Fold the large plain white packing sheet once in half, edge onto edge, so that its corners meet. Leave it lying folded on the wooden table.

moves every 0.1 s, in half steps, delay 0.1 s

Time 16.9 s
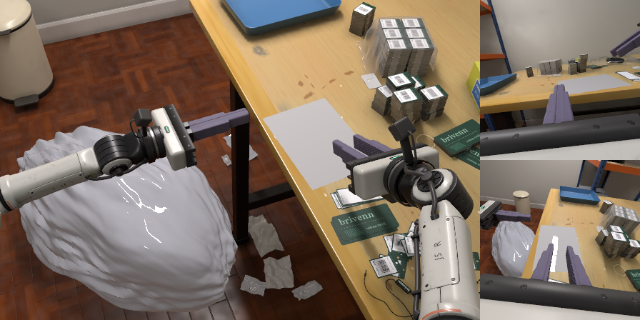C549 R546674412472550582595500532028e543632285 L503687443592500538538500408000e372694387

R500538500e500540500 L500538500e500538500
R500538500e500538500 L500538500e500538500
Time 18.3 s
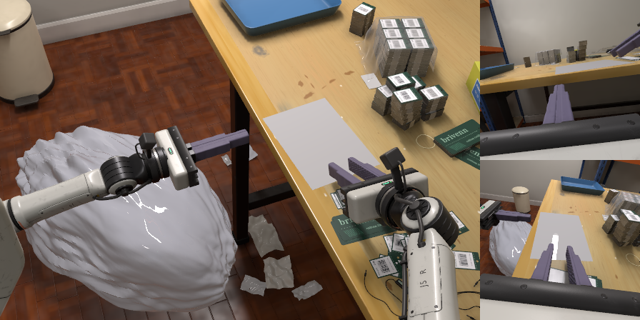C549 R545688412472550582595500532028e543646286 L503699444592500538538500408000e373707387

R500518503 L508500503
R501514501e499498504 L507498502
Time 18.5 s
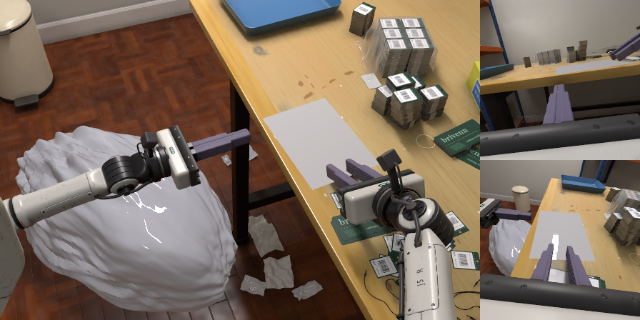C549 R545690413472550582595500532028e543647286 L504699444592500538538500408000e374706388

R496516501e496492504 L506500503
R475516502497502500500 L507500504
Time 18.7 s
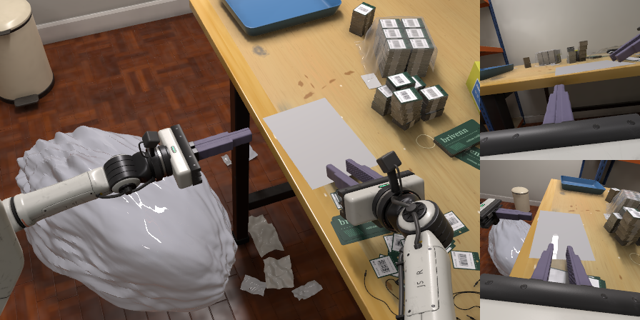C549 R545690413472549583595500532028e542646286 L505699444592500538538500408000e374705388

R450516506 L507500504
R443516508496502499500 L506500503
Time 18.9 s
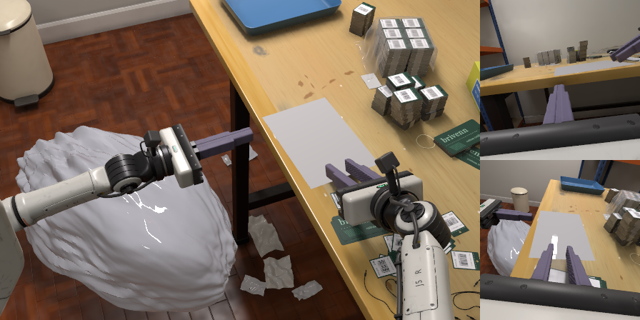C549 R542690414473548583595500531028e542644286 L506699444592500538538500408000e375705388

R450516506 L506502503
R458516502496502501500 L506500503
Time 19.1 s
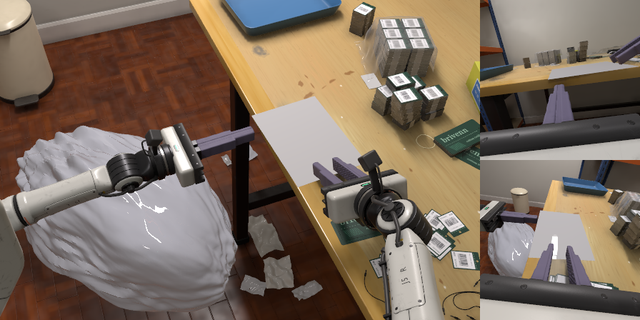C549 R537690415475549584596499530028e541641286 L506699445592500538538500408000e376704388

R466516502 L506500503
R479516501
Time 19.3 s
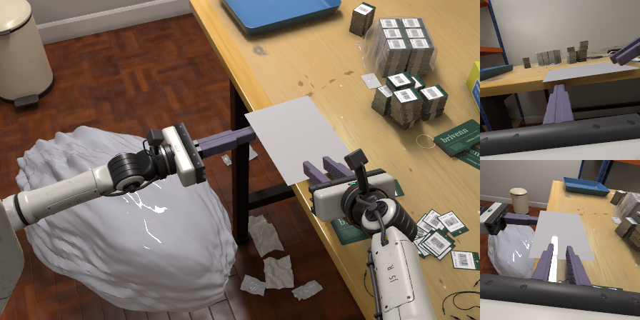C549 R533690415475549584596500528028e540640286 L507699445592500538538500408000e376704388

hold
L501502501
